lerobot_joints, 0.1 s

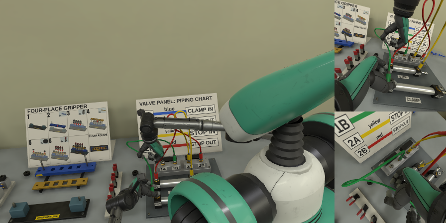R joints 79 -2 -75 55 54 -95 157, 592 62 994, 33 45 -83, -7 -86 -50, 10, tips 17 29 107, 18 64 108, 7 44 75, -9 40 66, -21 39 59. L joints 12 52 -27 114 75 -35 30, 452 101 953, -6 -75 -66, -99 14 -8, 14, tips 15 -26 125, 15 -67 125, 6 -43 74, -10 -40 66, -22 -39 60. Torso joints 324. Base. Camera -236 436 1673, 76 -46 -45, -54 -84 -6
{"right_j1.pos": 79.4, "right_j2.pos": -1.8, "right_j3.pos": -74.6, "right_j4.pos": 55.5, "right_j5.pos": 54.2, "right_j6.pos": -95.0, "right_j7.pos": 157.4, "right_grip.pos": 10, "right_thumb_x.pos": 17.3, "right_thumb_y.pos": 29.1, "right_thumb_z.pos": 106.8, "right_index_x.pos": 17.8, "right_index_y.pos": 64.3, "right_index_z.pos": 108.1, "right_middle_x.pos": 6.6, "right_middle_y.pos": 43.8, "right_middle_z.pos": 74.7, "right_ring_x.pos": -9.5, "right_ring_y.pos": 39.9, "right_ring_z.pos": 66.1, "right_little_x.pos": -21.1, "right_little_y.pos": 39.0, "right_little_z.pos": 58.9, "left_j1.pos": 11.8, "left_j2.pos": 51.9, "left_j3.pos": -26.7, "left_j4.pos": 114.1, "left_j5.pos": 75.3, "left_j6.pos": -35.4, "left_j7.pos": 29.5, "left_grip.pos": 15, "left_thumb_x.pos": 15.1, "left_thumb_y.pos": -26.2, "left_thumb_z.pos": 124.6, "left_index_x.pos": 14.9, "left_index_y.pos": -67.4, "left_index_z.pos": 125.2, "left_middle_x.pos": 6.3, "left_middle_y.pos": -43.4, "left_middle_z.pos": 74.0, "left_ring_x.pos": -9.8, "left_ring_y.pos": -40.2, "left_ring_z.pos": 65.8, "left_little_x.pos": -21.7, "left_little_y.pos": -39.0, "left_little_z.pos": 59.5, "t1.pos": 324.3, "forward.pos": 0.0, "left.pos": 0.0, "turn_left.pos": 0.0}

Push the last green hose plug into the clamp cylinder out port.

{"right_j1.pos": 80.4, "right_j2.pos": -2.7, "right_j3.pos": -77.2, "right_j4.pos": 53.3, "right_j5.pos": 56.2, "right_j6.pos": -92.8, "right_j7.pos": 157.6, "right_grip.pos": 10, "right_thumb_x.pos": 17.3, "right_thumb_y.pos": 28.6, "right_thumb_z.pos": 106.6, "right_index_x.pos": 17.7, "right_index_y.pos": 63.8, "right_index_z.pos": 107.9, "right_middle_x.pos": 6.6, "right_middle_y.pos": 43.8, "right_middle_z.pos": 74.8, "right_ring_x.pos": -9.5, "right_ring_y.pos": 39.9, "right_ring_z.pos": 66.1, "right_little_x.pos": -21.2, "right_little_y.pos": 39.0, "right_little_z.pos": 59.3, "left_j1.pos": 11.9, "left_j2.pos": 51.9, "left_j3.pos": -26.6, "left_j4.pos": 114.2, "left_j5.pos": 75.3, "left_j6.pos": -35.4, "left_j7.pos": 29.6, "left_grip.pos": 14, "left_thumb_x.pos": 15.0, "left_thumb_y.pos": -25.8, "left_thumb_z.pos": 124.7, "left_index_x.pos": 14.8, "left_index_y.pos": -67.6, "left_index_z.pos": 125.1, "left_middle_x.pos": 6.2, "left_middle_y.pos": -43.4, "left_middle_z.pos": 73.8, "left_ring_x.pos": -9.8, "left_ring_y.pos": -40.1, "left_ring_z.pos": 65.8, "left_little_x.pos": -21.2, "left_little_y.pos": -39.5, "left_little_z.pos": 59.0, "t1.pos": 323.7, "forward.pos": -0.1, "left.pos": 0.0, "turn_left.pos": 0.0}
